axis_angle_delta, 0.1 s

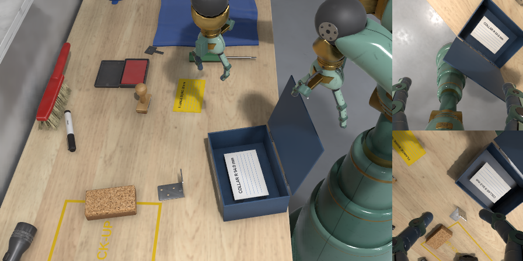R 381 -267 254, 0 0 -100, -22 98 1, 44, tips 0 -29 96, 0 26 97. L 357 -32 312, 0 0 -100, 0 -100 0, 83, tips 0 50 96, 0 -49 97. Camera 818 217 847, -40 -50 -77, -75 66 -4

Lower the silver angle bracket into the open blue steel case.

right position: 2.9 0.9 -1.1; rotation: 0.00 -0.06 1.00 7.5; gripper: 4.0; thumb: 0.0 -0.3 0.0; index: 0.0 -0.4 0.0
left position: 0.0 0.0 0.0; rotation: -0.77 -0.63 0.14 0.1
